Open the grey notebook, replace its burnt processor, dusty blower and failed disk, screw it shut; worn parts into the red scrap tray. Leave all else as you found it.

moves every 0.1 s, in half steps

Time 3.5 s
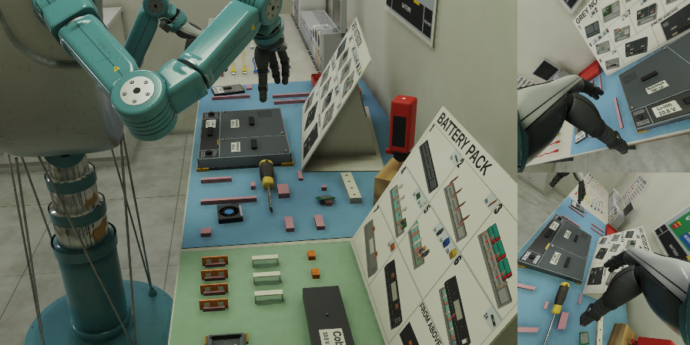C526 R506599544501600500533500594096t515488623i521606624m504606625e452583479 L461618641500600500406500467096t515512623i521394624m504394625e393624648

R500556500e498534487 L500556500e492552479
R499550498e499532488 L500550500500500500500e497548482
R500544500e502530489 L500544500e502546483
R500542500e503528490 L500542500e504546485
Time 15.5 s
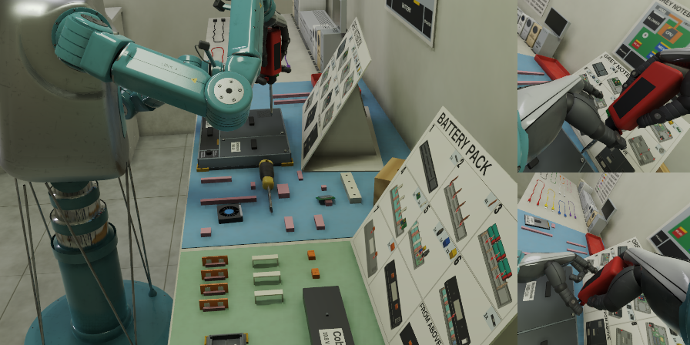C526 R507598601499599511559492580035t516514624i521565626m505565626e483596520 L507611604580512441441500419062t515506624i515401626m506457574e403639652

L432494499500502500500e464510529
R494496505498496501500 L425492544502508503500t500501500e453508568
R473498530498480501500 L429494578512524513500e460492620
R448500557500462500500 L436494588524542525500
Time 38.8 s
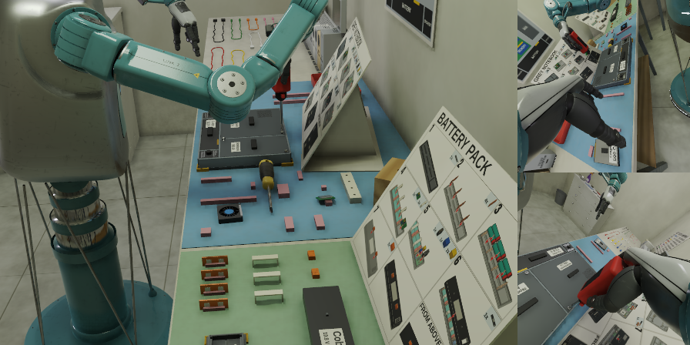C526 R512608598491599508473490596035t517513624i522564625m504563625e485595525 L445612683501600500434501575062t515505625i515401626m506457574e364574724

Rt499544487
R500514500
hold
hold
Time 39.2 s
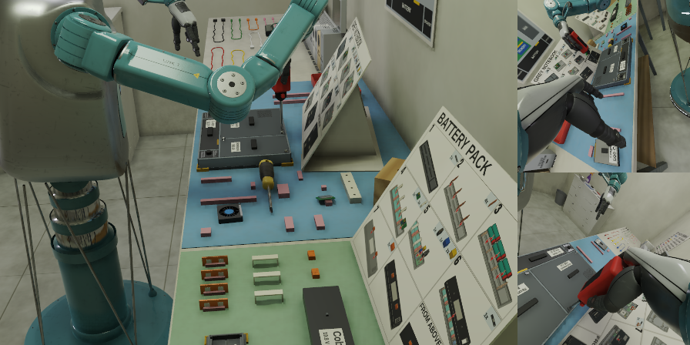C526 R512608598490599508473490596035t516513624i522563625m504563625e485595525 L445612683501600500434501575062t515505625i515401626m506457574e364574724

hold
R502512499
hold
hold
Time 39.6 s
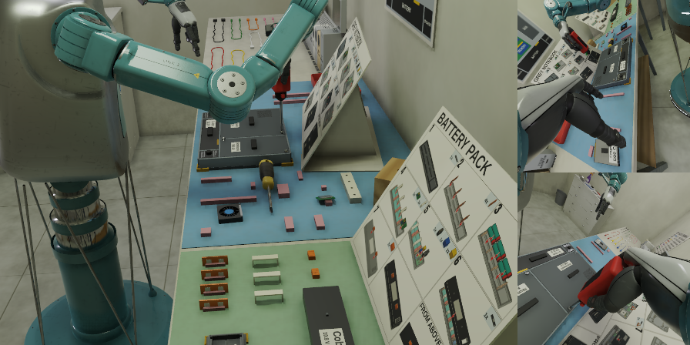C526 R512608598490599508473490596035t516513624i522564625m504564625e485595524 L445612683501600500434501575062t515505625i515401626m506457574e364574724

hold
R502514499
hold
hold
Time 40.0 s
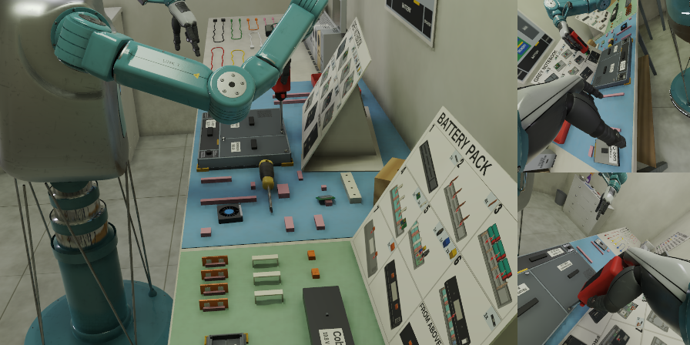C526 R512608598490599508473490596035t516513624i522564625m504564625e485595524 L445612683501600500434501575062t515505625i515401626m506457574e364574724

hold
hold
hold
R501488502
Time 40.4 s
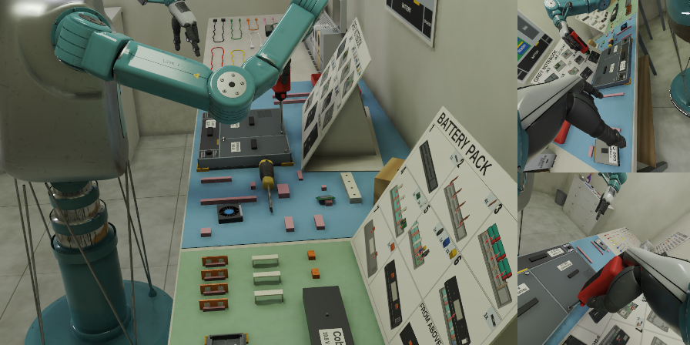C526 R512607598490599508473490596035t516513624i522564625m504564625e485595524 L445612683501600500434501575062t515505625i515401626m506457574e364574724

R500466497
R502458473
R503470440
R505490406
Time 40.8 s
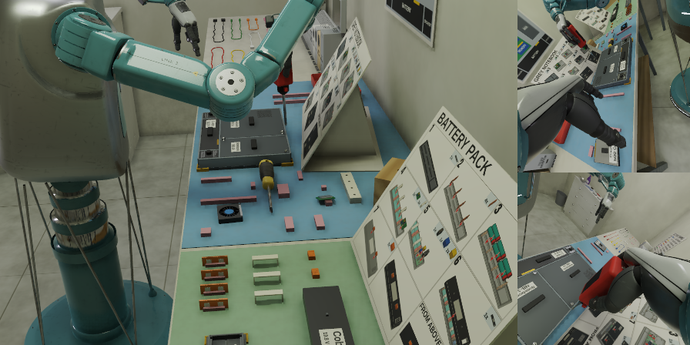C526 R512601590491599508473490596035t512513624i522563625m504565625e485592521 L445612683501600500434501575062t515505625i515401626m506457574e364574724

R505502389t505543487
R506508401
R502510426
R501516462
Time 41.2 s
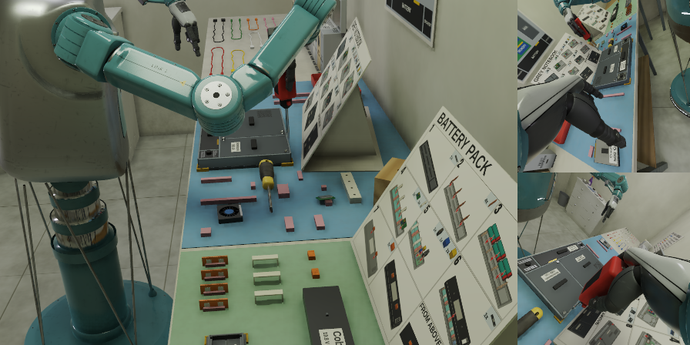C526 R513603571491599509474489596035t513513624i522563625m504564625e480594507 L445612683501600500434501575062t515505625i515401626m506457574e364574724

R500518487
R500512500t506544487
hold
hold
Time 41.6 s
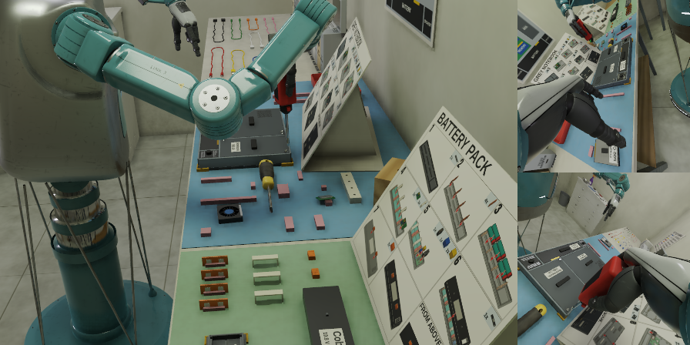C526 R513606570490599508473489596035t514513624i522563625m504564625e479595506 L445612683501600500434501575062t515505625i515401626m506457574e364574724

hold
hold
R500500500498500504500
R500502497497500510500
R500504497t506544486
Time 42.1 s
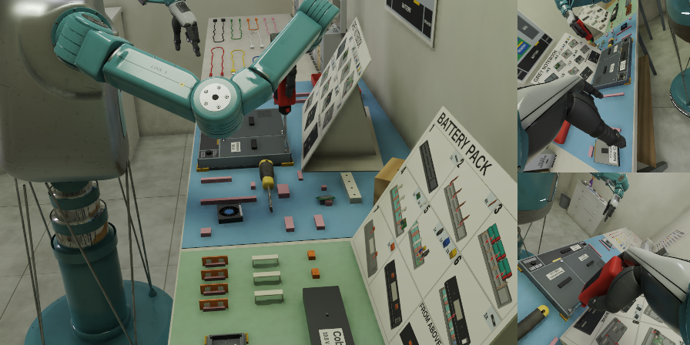C526 R513606570486599507474489596035t514513624i522563625m504564625e480595506 L445612683501600500434501575062t515505625i515401626m506457574e364574724

R500504500
R500506500
R500506500
R500504500
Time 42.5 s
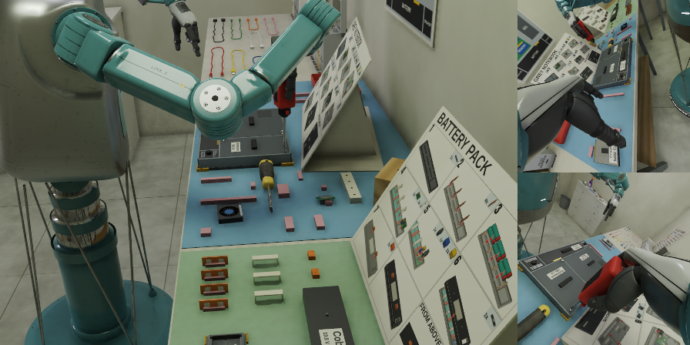C526 R513608570486599507474489596035t515513624i522563625m504564625e479595506 L445612683501600500434501575062t515505625i515401626m506457574e364574724

R500502500
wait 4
R503498500t506544486
hold
R503498500
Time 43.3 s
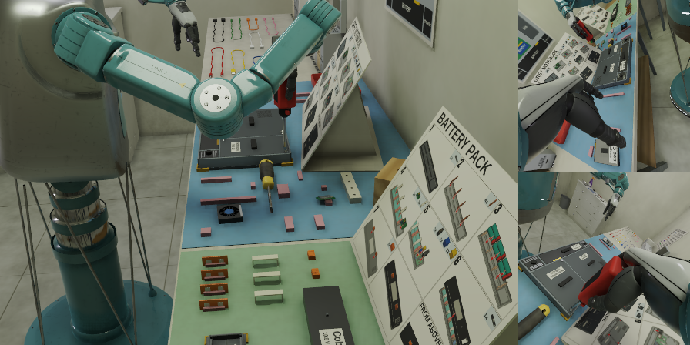C526 R513608570486599507474490596035t515513624i522563625m504564625e480595507 L445612683501600500434501575062t515505625i515401626m506457574e364574724

R502500499
R500502500
R500502500
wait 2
R500500500
R503496500
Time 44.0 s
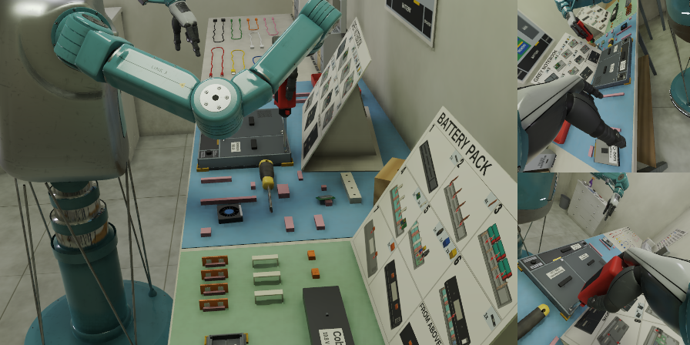C526 R513608570486599507474489596035t516513624i522563625m504564625e480595507 L445612683501600500434501575062t515505625i515401626m506457574e364574724

hold
R504496502
R501500502
R500502500
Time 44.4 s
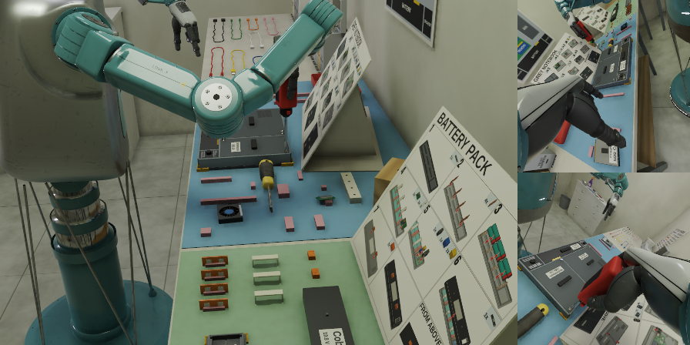C526 R514608570486599507474489596035t516513624i522563625m504564625e480595507 L445612683501600500434501575062t515505625i515401626m506457574e364574724

hold
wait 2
R500502500
R500508500
R500512500
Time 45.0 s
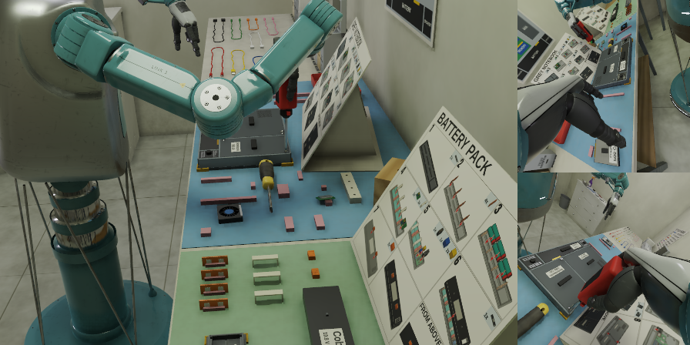C526 R514608570487599507474489596035t516513624i522563625m504564625e480595507 L445612683501600500434501575062t515505625i515401626m506457574e364574724

R500514500
hold
hold
hold
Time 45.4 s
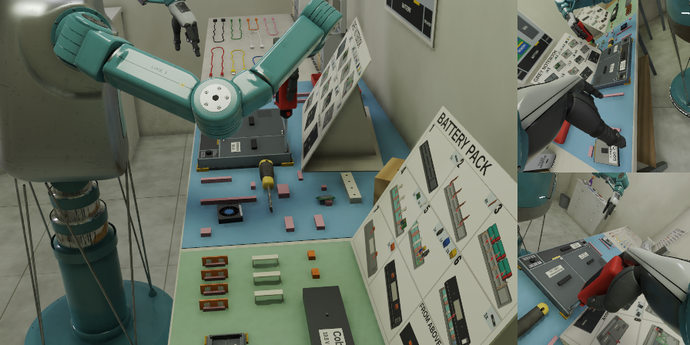C526 R514609570487599507474490596035t517513624i522563625m504564625e480595507 L445612683501600500434501575062t515505625i515401626m506457574e364574724

hold
R500514500
hold
hold
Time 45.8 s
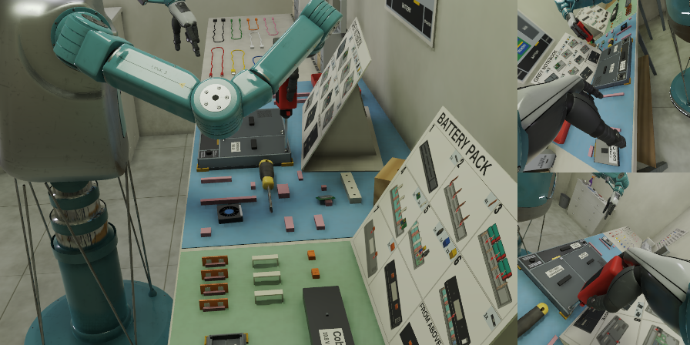C526 R514608570487599507474490596035t517513624i522563625m504564625e480595507 L445612683501600500434501575062t515505625i515401626m506457574e364574724

R499514498
hold
R499512498
R500514500
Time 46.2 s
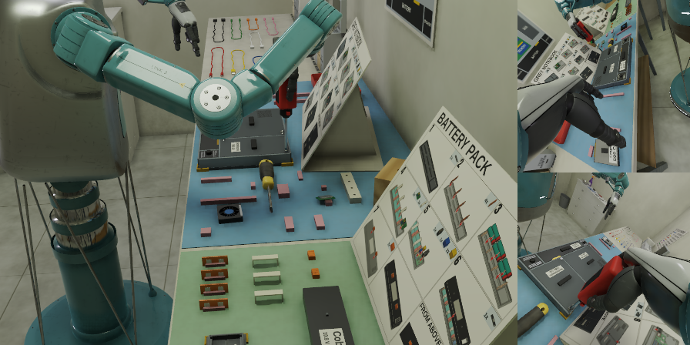C526 R514608570487599507474490596035t517513624i522563625m504564625e480595507 L445612683501600500434501575062t515505625i515401626m506457574e364574724

R500514500
hold
hold
R500514500
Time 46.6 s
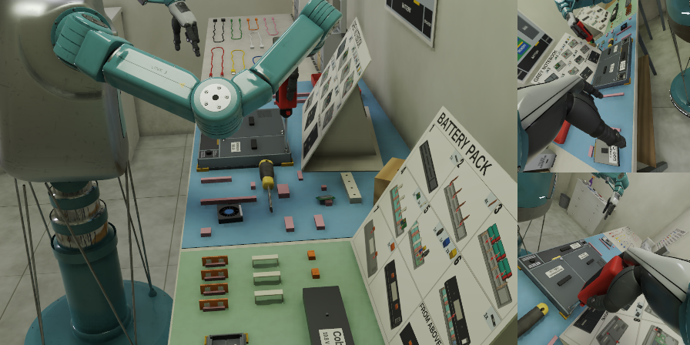C526 R514608570487599507474490596035t517513624i522563625m504564625e480595507 L445612683501600500434501575062t515505625i515401626m506457574e364574724

hold
R499514498t503544486m501484493
hold
R500514500
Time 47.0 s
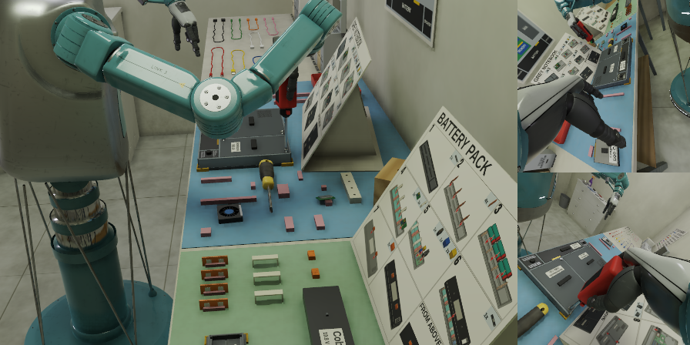C526 R514608570487599507474490596035t517513624i522563625m506564625e480595507 L445612683501600500434501575062t515505625i515401626m506457574e364574724

R500514500
hold
hold
R500512500
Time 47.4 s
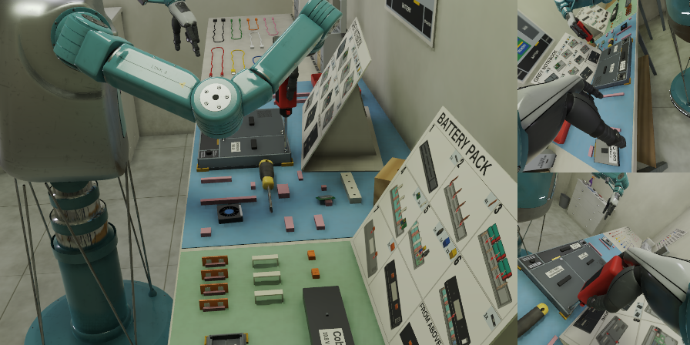C526 R514608570487599507474490596035t517513624i522563625m506564625e480595507 L445612683501600500434501575062t515505625i515401626m506457574e364574724

hold
R500514500
hold
hold
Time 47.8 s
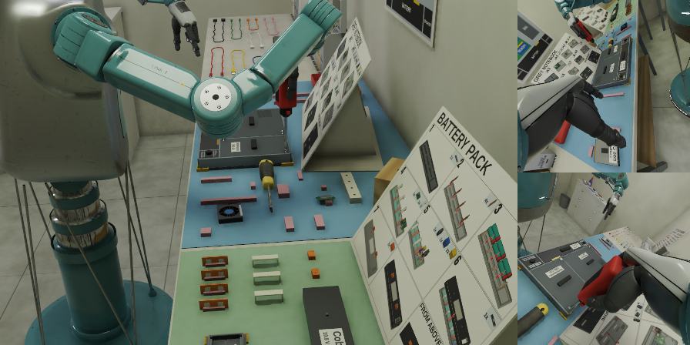C526 R514608570487599507474490596035t517513624i522563625m506564625e480595507 L445612683501600500434501575062t515505625i515401626m506457574e364574724

hold
hold
R500512500
hold
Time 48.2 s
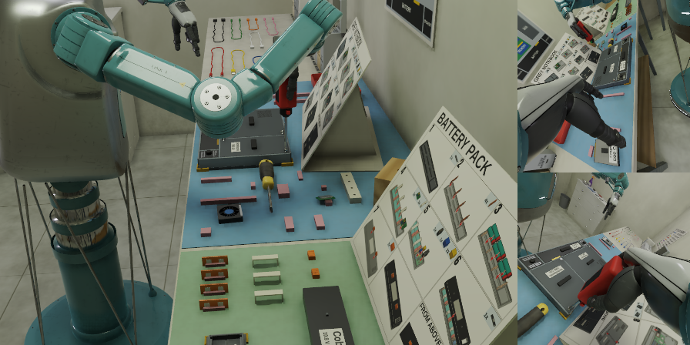C526 R514608570487599507474490596035t517513624i522563625m506564625e480595507 L445612683501600500434501575062t515505625i515401626m506457574e364574724

hold
R499514498
hold
hold
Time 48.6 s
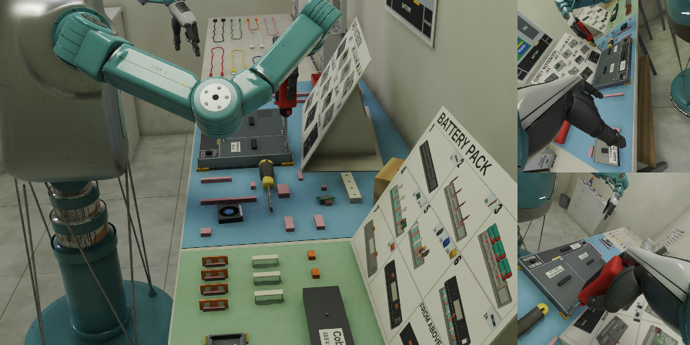C526 R514608570487599507474490596035t516513624i522563625m506564625e480595507 L445612683501600500434501575062t515505625i515401626m506457574e364574724

hold
hold
R500488500 L526512465500486500500t500497500i500504500
R496464495 L554526429501472502500t500491500i500510499
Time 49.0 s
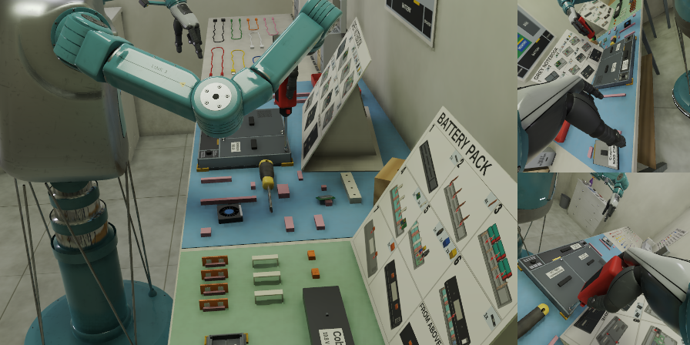C526 R514607570487599507474490596035t516513624i522563625m506564625e480595507 L447613680501600500431500573060t515505625i515402626m506457574e366576724

R487454472501510502500 L571534404500464500500t500490497i500511495
R470462443500520500500 L572536396500460500500t500491493i500510489e615560484
R455476409500530500500 L571536392500458500500t500490486i501511483e627558470
R447484392500536500500 L572534396500460497500t501490485i501510487
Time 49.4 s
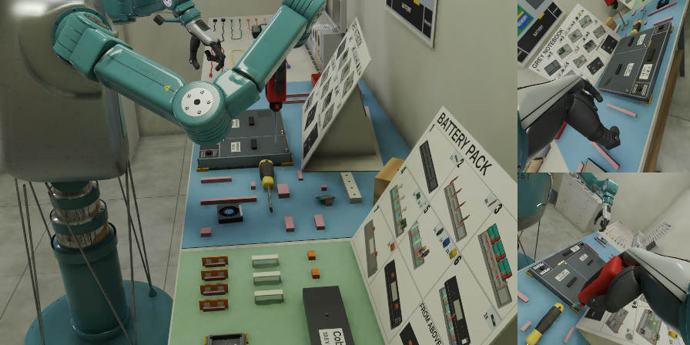C526 R507600556488599509490490599035t516513624i522563625m506564625e474593495 L464622657499600500412499548035t516489615i516421611m506457574e390588720

R453490410501530502500 L558526417500468497500t501489488i501510493
R465490436501522502500 L540518440500476497500t501488494i501510498
R473492450498516501500 L532516456499482498500t501491498i501505500
R475492454498516501500e436448438 L530514457500484500500t500497499i500505500
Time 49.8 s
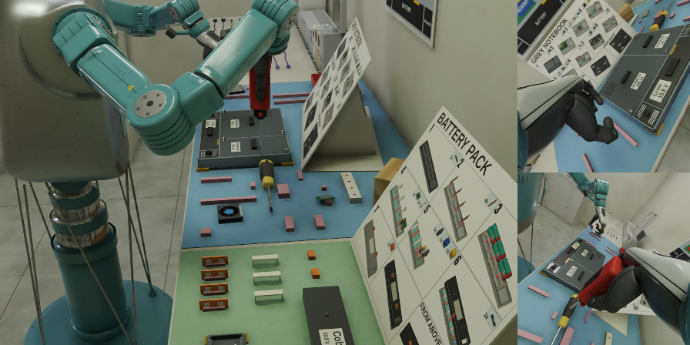C526 R499598543490599511506490599035t516513624i522563625m506564625e458588477 L472626644500600500406500533017t517476606i517431607m506457574e408596711

R475492454500516500500e438450447 L530514457500484500500
R475492456500514500500e446486465 L530514457502484499500t500501500i500502500
R474494459500514500500e463530488 L529516458502484499500t500498500
R478494457500514500500e472554499 L527514460500484500500t500497500
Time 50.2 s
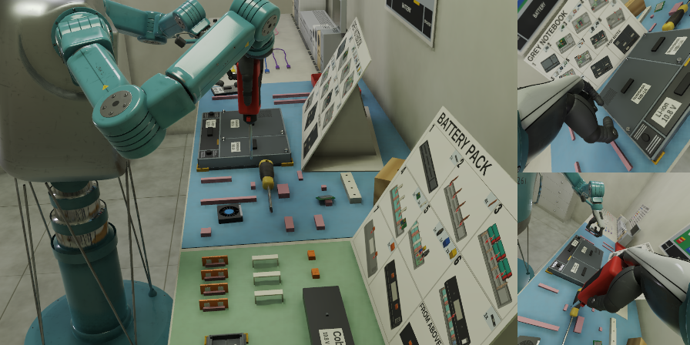C526 R494597534491599512517489598035t516513624i522563625m506564625e447585469 L479629635500600501402499521015t517475606i517433608m506457574e418600702

R476492455498514501500e475554504 L527514460500484500500t500501500i500501500
R475492454498516501500e476548505 L530516457500484500500t501497499i501505498m500500499
R472492449498518501500e472548506 L543524440499476498500t500499500i500501500m500500501
R471494444498518501500e467540502 L555538424499468498500t500495499i500503499m500500499
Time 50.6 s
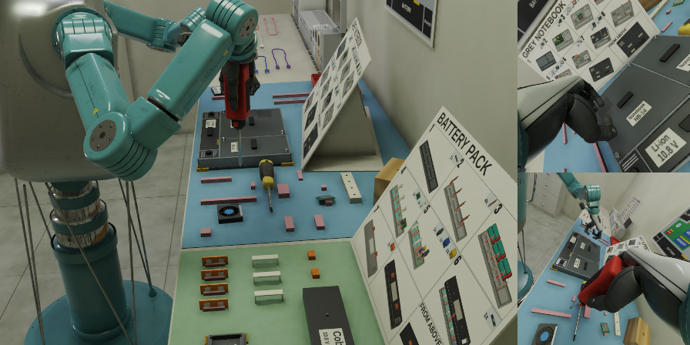C526 R489596525492599513527489596035t516513624i522563625m506564625e442596470 L485632626499600500400499509012t517474606i518436607m506457574e427603691

R481496462500512500500e474520499 L547548432502474499500t500499501i499497501m500500501
R492498483 L528554457502484499500
L512538483
R501498502498500501500 L504516495
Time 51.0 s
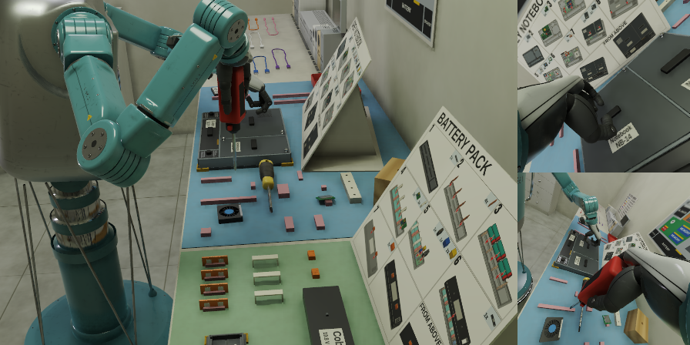C526 R487595520493599514532489594035t516513624i522563625m506564625e438599470 L492642616499600501400499495012t517472607i517433608m506457575e432607678

hold
R500498500
hold
hold
L498514501
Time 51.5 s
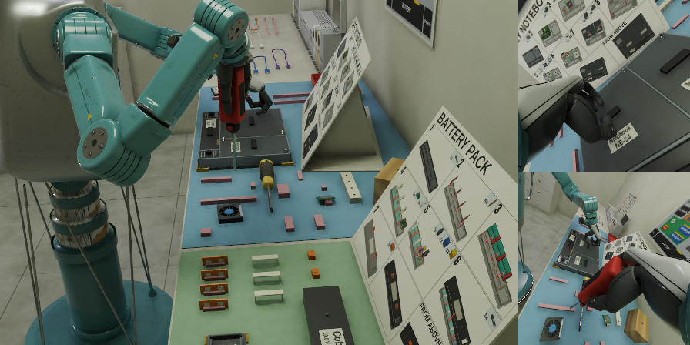C526 R487595520493599513533490594035t516513624i522563625m506564625e438599470 L492642616500600500400500496012t517472607i517433608m506457575e432608678

L498526501
L498528501
L499520498
L499518498
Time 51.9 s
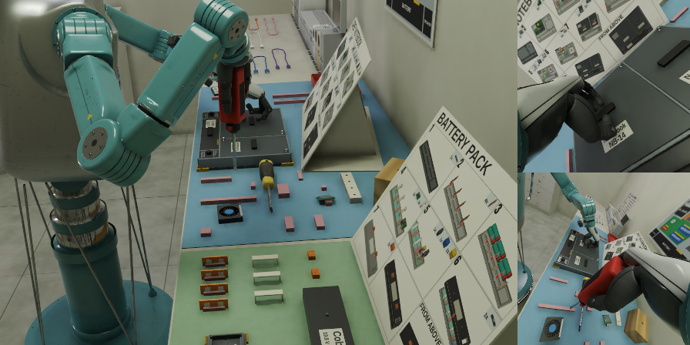C526 R487595520493599513533490594035t516513624i522563625m506564625e438599470 L492647616500600500400500496012t517473607i517433608m506457575e431610678

L500516500
Rt505544486m499484493 L500512500
Li500500501
hold
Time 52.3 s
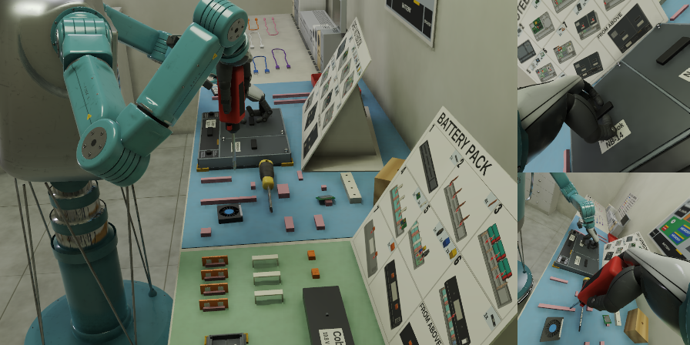C526 R487595520493599513533490594035t516513624i522563625m505564625e438599470 L492648616500600500400500496012t517472606i517434607m506457575e430611678

Lt500495500i500504501
hold
Lt500497501i500502501
Lt500498499i500502499m500500499
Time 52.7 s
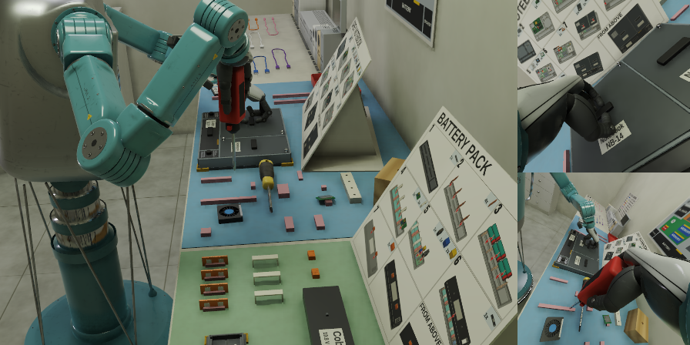C526 R487595520493599513533490594035t517513624i522563625m504564625e438599470 L492648616501600500400501496007t517468606i518437607m506457575e430611678

Lt501495498i501505498m500500497
Lt501492497i501508497
Lt501493497i501507498m500500497
Lt501493498i501507499m500500497
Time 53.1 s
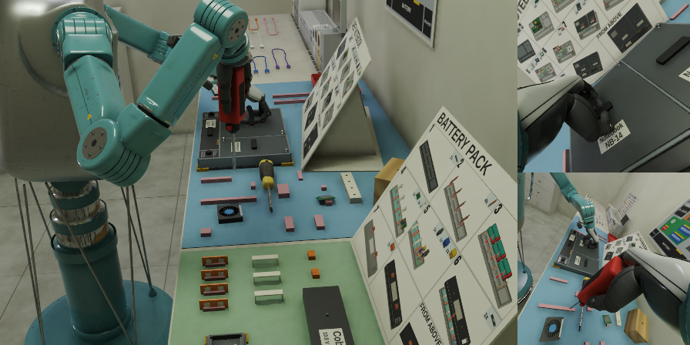C526 R487595520493599513533490594035t517513624i522563625m504564625e438599470 L492649616500600500400500496002t517465605i518439605m507457572e430611678

L498504501t501493497i501507498m500500497
L498500501i501508498m500500497
L498496501t501492496m500500497
L498490501
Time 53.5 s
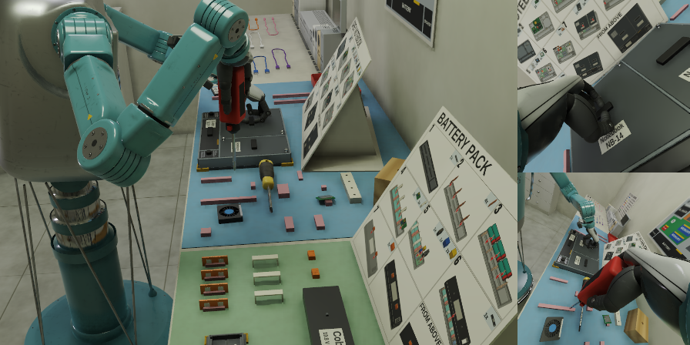C526 R487595520493599513533490594035t517513624i522563625m504564625e438599470 L492648616500600500400500496002t517465605i518440607m507457568e430611678

L498478501t501491496i502509496m500500497
L498462501
L500464500e512482503
Lt501491496m500499498e510486503
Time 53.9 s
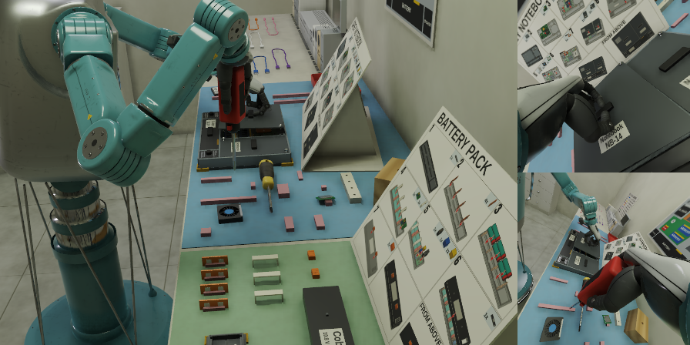C526 R487595520493599513533490594035t517513624i522563625m504564625e438599470 L492642616500600500400500496001t517465606i519440608m507457565e432608678

L500496500
L500498500
Rt503544486
hold
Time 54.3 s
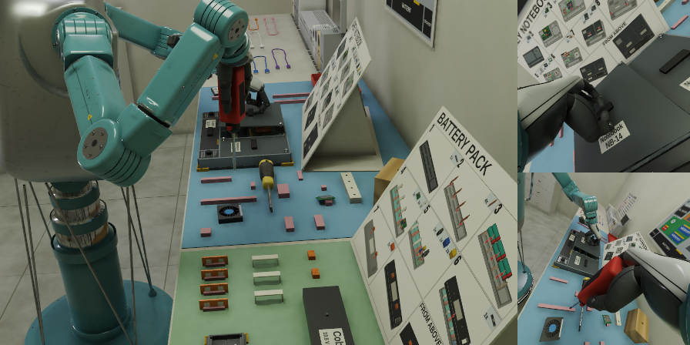C526 R487595520493599513533490594035t517513624i522563625m504564625e438599470 L492642616500600500400500496002t518465606i519440608m507456563e432607678

hold
L488490537
L475482574500498500500
L470484597
